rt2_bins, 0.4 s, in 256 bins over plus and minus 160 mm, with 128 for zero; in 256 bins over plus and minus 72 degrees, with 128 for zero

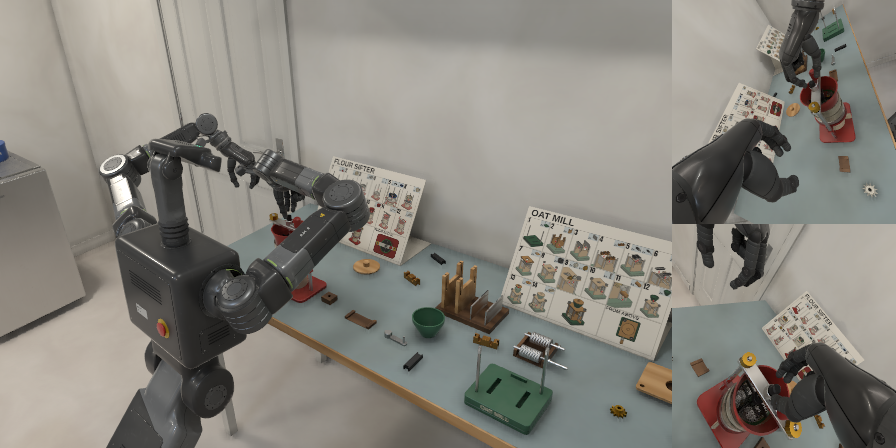R 449 127 275, 4 1 -100, 89 45 5, 24, tips 15 27 125, 24 67 125, 7 67 125, -10 41 65, -21 39 59. L 456 345 306, 0 0 -100, -56 83 0, 36, tips 15 -21 125, 24 -72 126, 6 -72 125, -10 -40 66, -21 -39 60. Base. Camera -492 -1056 991, 62 64 -46, 70 -71 -6

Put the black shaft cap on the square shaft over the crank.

0 128 129 120 130 129 118 184 128 128 128 128 128 128 128 128 128 128 127 129 128 128 128 128 128 128 128 128 128 158 128 128 128 128 128 128 128 128 128 128 128 128 128 128 128 128 128 128
